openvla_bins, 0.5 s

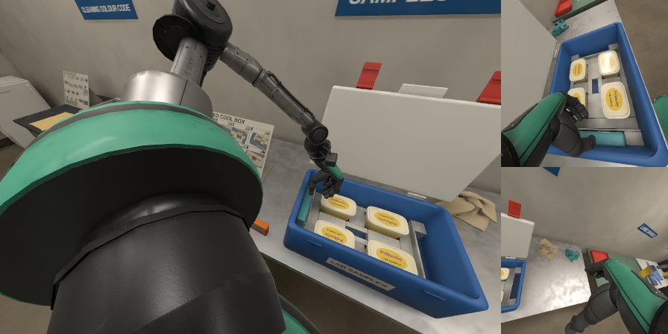R 574 -23 -43, 1 74 68, 88 -33 34, 96, tips 15 -12 123, 21 106 124, 4 106 125, -13 107 122, -28 104 102. L 228 86 551, -22 81 55, -98 -17 -13, 36, tips 15 -21 124, 20 -72 125, 4 -72 126, -13 -73 122, -28 -75 109. Base. Head 62 42. Camera 1449, -2 -74 -67

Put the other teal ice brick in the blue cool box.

128 128 128 128 128 128 255 128 128 128 128 128 128 128 128 128 128 128 128 128 128 128 128 128 128 128 128 128 96 128 128 128 128 128 128 128 128 128 128 128 128 128 128 128 198 46 183 128 128
